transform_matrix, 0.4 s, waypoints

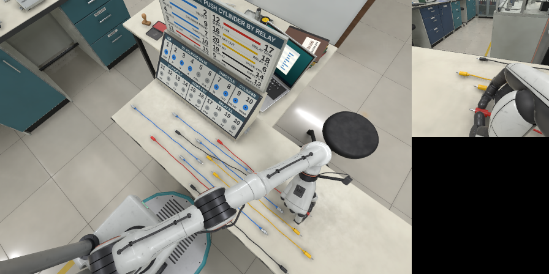R 611 -447 21, -2 -54 -84, -100 6 -2, 0, tips 25 51 154, 26 80 156, 9 64 89, -15 61 80, -32 59 72. Base. Camera 380 -139 892, 24 26 -93, 64 -76 -5
matrix: -0.060 -0.998 -0.016 0.611 -0.838 0.059 -0.543 -0.447 0.543 -0.019 -0.840 0.021; gripper: 0.000; thumb: 0.025 0.051 0.154; index: 0.026 0.080 0.156; middle: 0.009 0.064 0.089; ring: -0.015 0.061 0.080; little: -0.032 0.059 0.072
base: 0.000 0.000 0.000

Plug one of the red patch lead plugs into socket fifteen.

matrix: 0.051 -0.998 0.041 0.621 -0.838 -0.065 -0.542 -0.483 0.544 -0.007 -0.839 0.023; thumb: 0.026 0.063 0.150; index: 0.028 0.069 0.151; middle: 0.009 0.064 0.090; ring: -0.015 0.061 0.079; little: -0.031 0.059 0.072
